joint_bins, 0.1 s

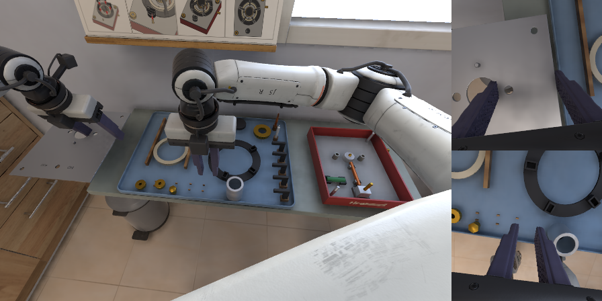R joints 74 26 -76 107 -103 101 -77, 411 -77 94, 2 -2 -100, -42 -91 1, 25. L joints 90 31 -98 73 -93 65 -163, 632 169 89, 28 -13 -95, -43 -90 0, 81. Torso joints 334. Base. Head -20 52. Camera 141 -26 516, 58 -21 -79, -34 -94 0

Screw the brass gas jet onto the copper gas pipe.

129 116 126 115 127 127 129 49 128 128 128 128 128 128 128 142 128 128 128 128 128 128
